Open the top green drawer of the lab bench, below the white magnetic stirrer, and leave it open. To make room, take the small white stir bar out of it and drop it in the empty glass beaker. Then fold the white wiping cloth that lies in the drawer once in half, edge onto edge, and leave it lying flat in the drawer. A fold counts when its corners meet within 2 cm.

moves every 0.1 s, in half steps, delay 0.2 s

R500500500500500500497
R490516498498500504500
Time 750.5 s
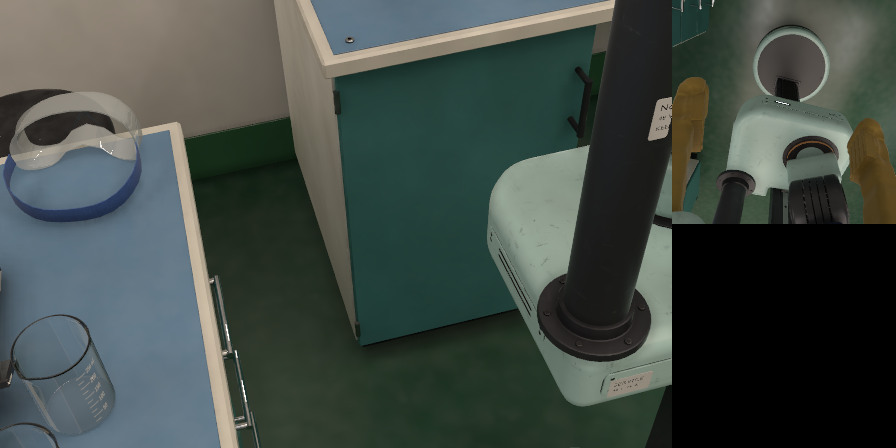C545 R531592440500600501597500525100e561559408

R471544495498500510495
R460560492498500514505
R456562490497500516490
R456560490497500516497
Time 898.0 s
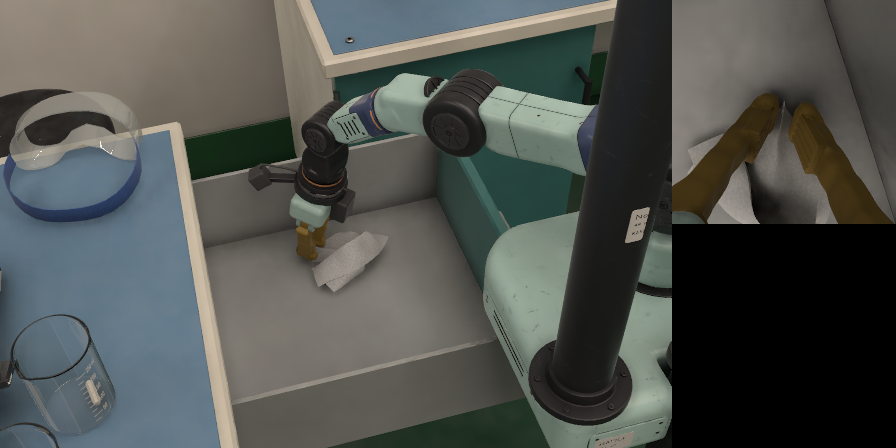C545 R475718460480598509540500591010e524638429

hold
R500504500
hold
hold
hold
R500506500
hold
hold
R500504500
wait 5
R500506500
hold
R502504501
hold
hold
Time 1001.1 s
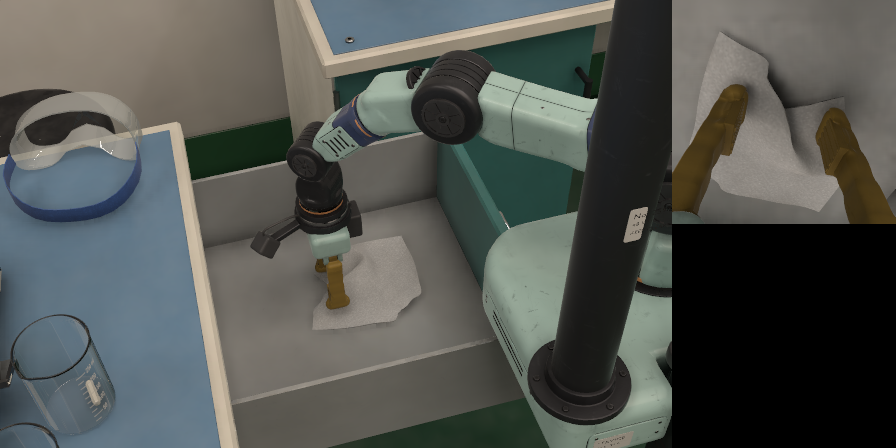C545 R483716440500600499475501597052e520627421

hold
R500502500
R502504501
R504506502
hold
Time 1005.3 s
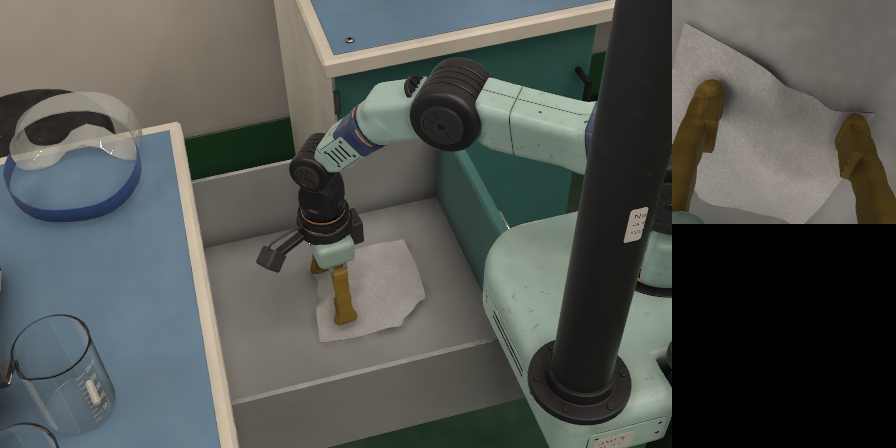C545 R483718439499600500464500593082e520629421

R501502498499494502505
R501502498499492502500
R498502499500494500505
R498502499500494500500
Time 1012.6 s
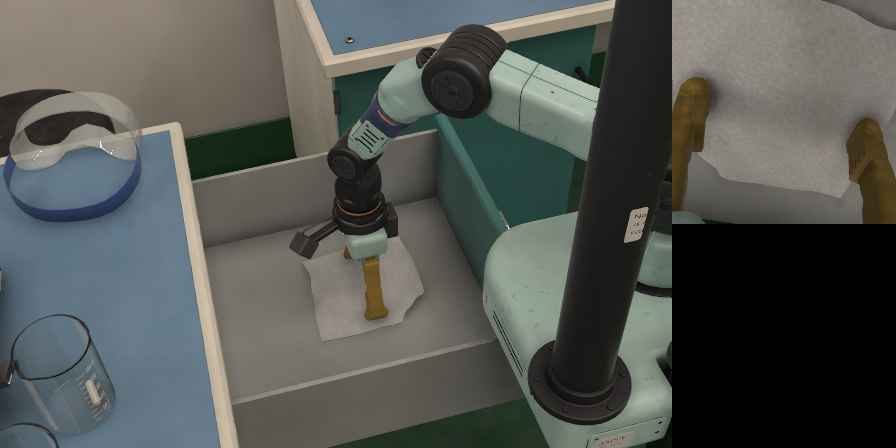C545 R494719442499600499475500597099e523622425

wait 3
R499504502500500500494
hold
R500504500500500500494
hold
hold
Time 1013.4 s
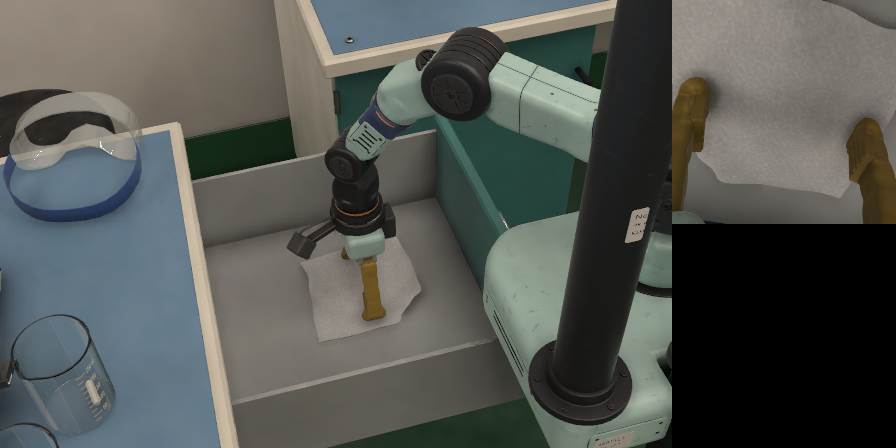C545 R493719442499600499475500597099e523623425

R502504501
R502504501500500500493
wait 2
R500504500501500498504
hold
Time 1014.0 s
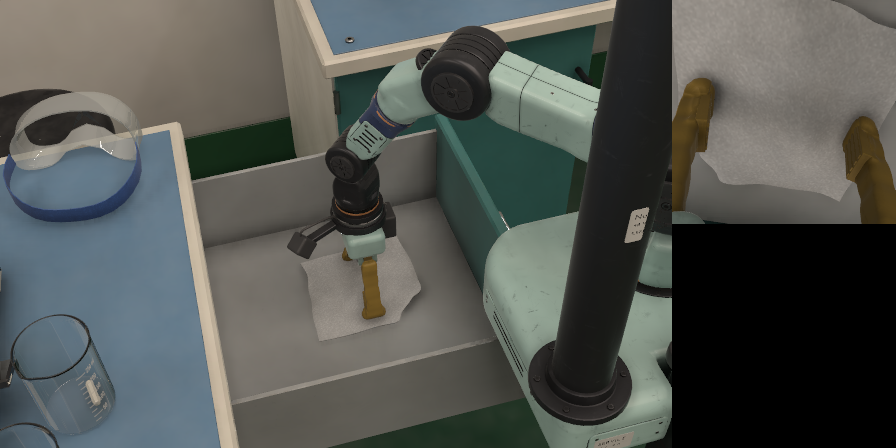C545 R493719442499600499475500597093e523622425

R500504500500500500490
R499504502502500501493
hold
R500504500500500500500
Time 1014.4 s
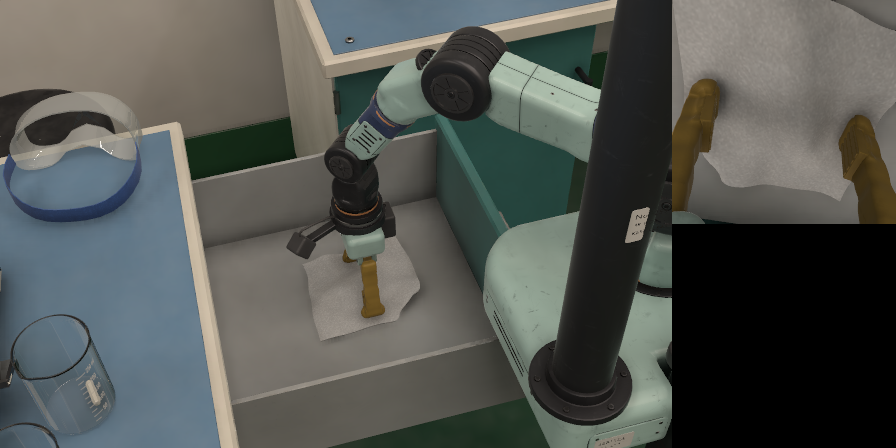C545 R493719442499600500475500597088e523622425

hold
hold
R501504503
R501504503500500500495
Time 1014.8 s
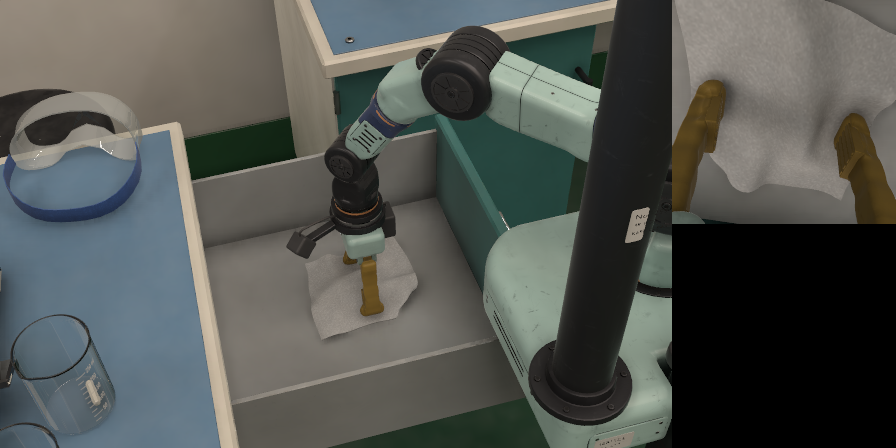C545 R493718442499600500475500597080e523622425

hold
hold
hold
hold
hold
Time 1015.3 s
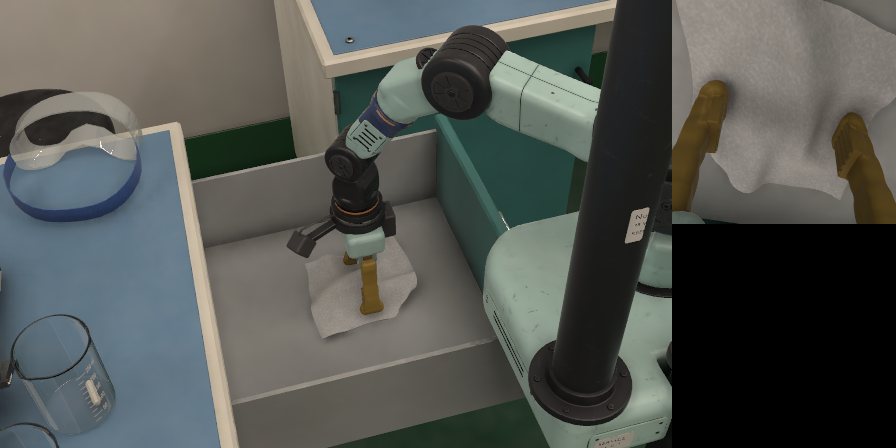C545 R493718442499600499475500597076e523622425

R500504500500500500493
hold
hold
hold
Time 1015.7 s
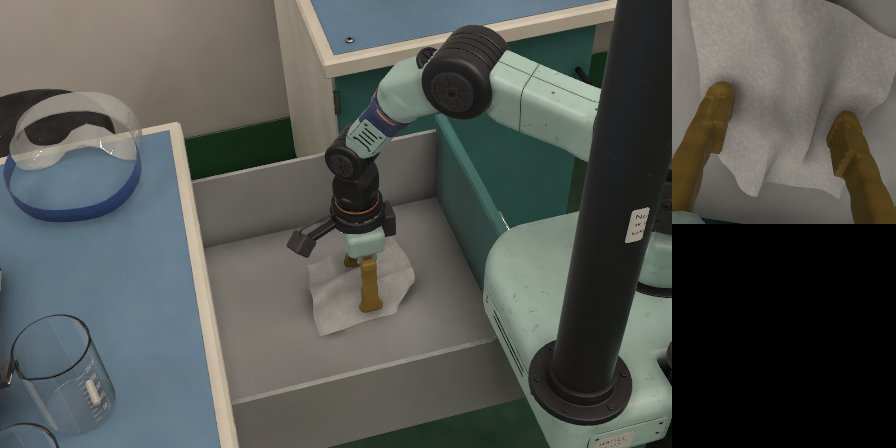C545 R493718442499600499475500597069e523622425

R500504500501500498494
hold
hold
hold
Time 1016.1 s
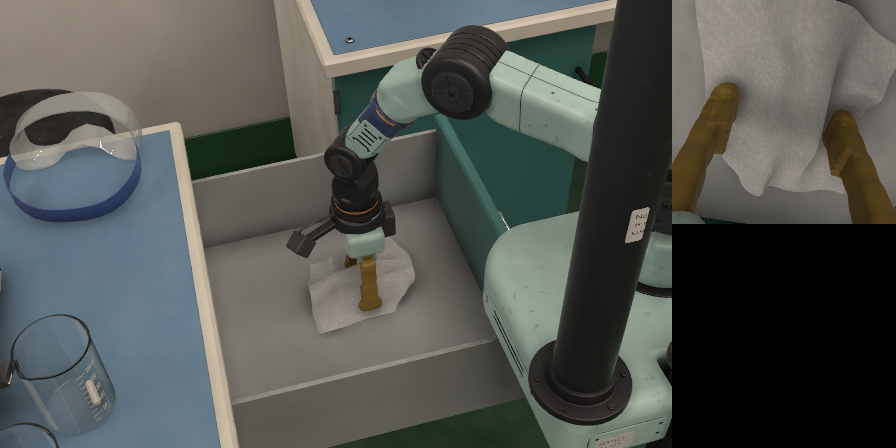C545 R493718442499600500475500597063e523622425

R502504501500500500493
hold
hold
hold
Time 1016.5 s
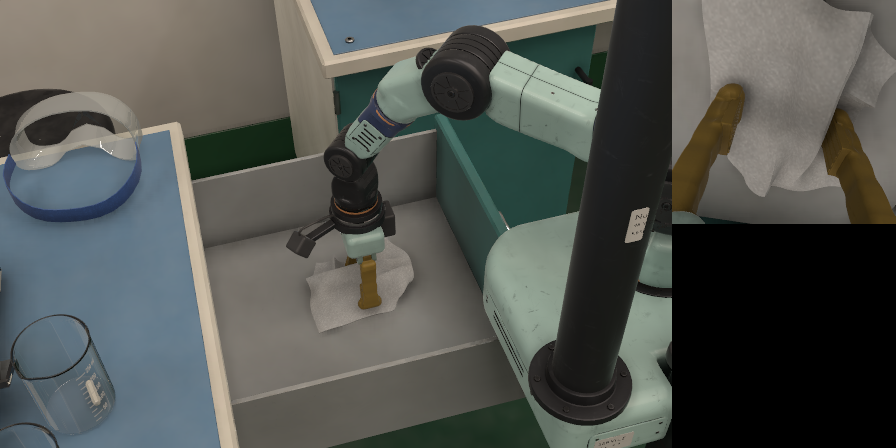C545 R493718442499600500475500597056e523622425

R500504500500500500494
hold
hold
hold
hold
